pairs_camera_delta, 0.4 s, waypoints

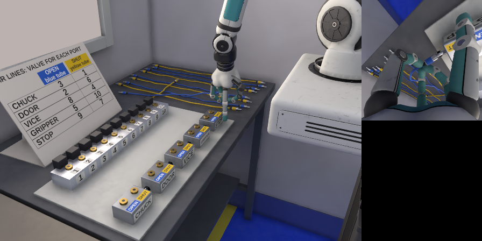R 173 -73 1219, 12 75 65, -88 -22 41, 4, tips 0 -9 133, 96 -31 142, 6 7 133, -7 9 134, -97 -32 142. Base. Camera 1442, -1 -88 -47

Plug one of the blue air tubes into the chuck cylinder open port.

position x=+1 y=+22 z=+9 rotation rx=+1.2 ry=+1.3 rz=+0.1 grip=-4 thumb thumb_x=+0 thumb_y=+5 thumb_z=-4 index index_x=-2 index_y=+1 index_z=+1 middle middle_x=-3 middle_y=-4 middle_z=-3 ring ring_x=+4 ring_y=-4 ring_z=-4 little little_x=-2 little_y=+0 little_z=-1 | base forward=+0 left=+0 turn_left=+0.0
